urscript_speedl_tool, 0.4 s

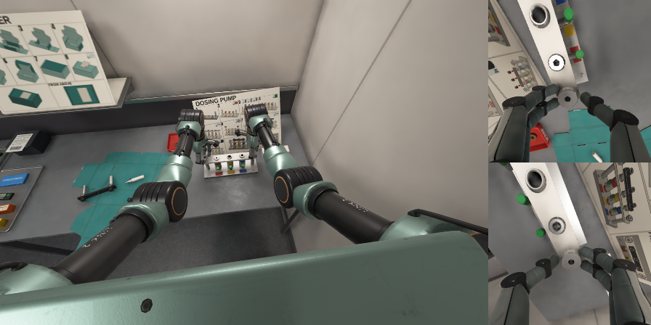R 42 689 497, 0 100 0, 22 0 97, 30, tips 0 -24 145, 12 23 147, -12 24 147. L -180 687 468, 0 100 -1, -23 -1 -97, 31, tips 0 25 145, 12 -25 147, -12 -23 146. Base. Head -7 57. Camera 806, 0 84 54, 100 0 0

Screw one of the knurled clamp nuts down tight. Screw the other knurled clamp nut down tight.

speedl(in_tool([-0.005, 0.000, -0.002, -0.01, 0.01, -1.97]), a=5) # right
rq_move(192) # right
set_thumb([0.000, 0.000, 0.000]) # right
set_index([0.000, 0.000, 0.000]) # right
set_middle([0.000, 0.000, 0.000]) # right
speedl(in_tool([0.003, 0.000, 0.001, 0.01, 0.00, -1.97]), a=5) # left
rq_move(191) # left
set_thumb([0.000, 0.000, 0.000]) # left
set_index([0.000, 0.003, -0.002]) # left
set_middle([0.000, 0.000, 0.000]) # left
set_base([0.000, 0.000, 0.000])
set_head([0.00, 0.00])
